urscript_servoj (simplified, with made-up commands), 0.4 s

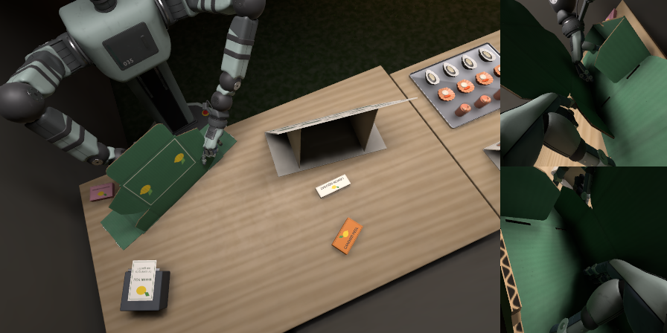R joints 124 14 3 117 -20 20 -52, 476 -150 795, 4 2 -100, 80 60 4, 81, tips 15 -12 102, 18 89 104, 4 90 105, -10 91 102. L joints 116 27 32 115 -6 14 -84, 483 46 830, 23 -10 -97, -42 89 -20, 61, tips 13 10 103, 13 -91 103, 5 -36 62, -9 -34 56. Torso joints 676. Base. Camera 928 -10 1732, -33 15 -93, 54 84 -6
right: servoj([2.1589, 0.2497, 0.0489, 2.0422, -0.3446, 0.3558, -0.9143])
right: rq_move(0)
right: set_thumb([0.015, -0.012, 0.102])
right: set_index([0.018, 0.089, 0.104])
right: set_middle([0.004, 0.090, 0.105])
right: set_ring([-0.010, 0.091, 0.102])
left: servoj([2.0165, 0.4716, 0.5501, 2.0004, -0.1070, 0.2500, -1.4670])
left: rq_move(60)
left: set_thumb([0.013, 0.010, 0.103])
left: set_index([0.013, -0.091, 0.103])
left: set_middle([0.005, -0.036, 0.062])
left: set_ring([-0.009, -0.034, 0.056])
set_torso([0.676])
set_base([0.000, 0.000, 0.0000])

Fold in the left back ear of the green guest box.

right: servoj([2.1366, 0.2509, 0.0540, 2.0354, -0.3524, 0.3628, -0.9181])
right: set_thumb([0.020, -0.007, 0.103])
right: set_index([0.018, 0.088, 0.104])
right: set_middle([0.006, 0.091, 0.105])
left: servoj([2.0229, 0.4522, 0.5583, 2.0000, -0.0942, 0.2557, -1.4549])
left: rq_move(57)
left: set_index([0.014, -0.092, 0.102])
set_base([0.000, 0.000, -0.0001])
